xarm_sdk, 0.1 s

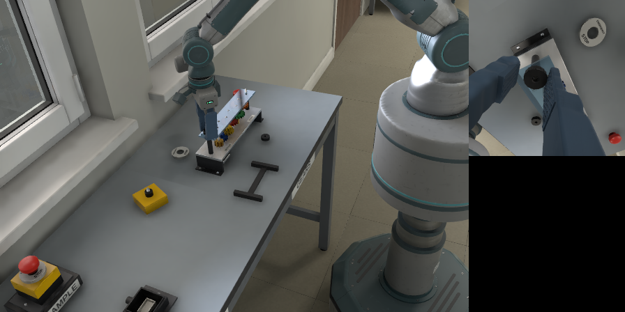R 488 413 131, 8 -4 -100, 90 -43 9, 34. Base. Camera -342 1108 858, 57 -55 -61, -73 -68 -8
arm.set_servo_cartesian([487.7, 413.3, 130.7, 175.0, -0.1, 64.2])
arm.set_gripper_position(318)
base.move(0.0, 0.0, 0.0)

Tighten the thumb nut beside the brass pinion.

arm.set_servo_cartesian([489.2, 413.5, 130.2, 175.0, 0.0, 67.2])
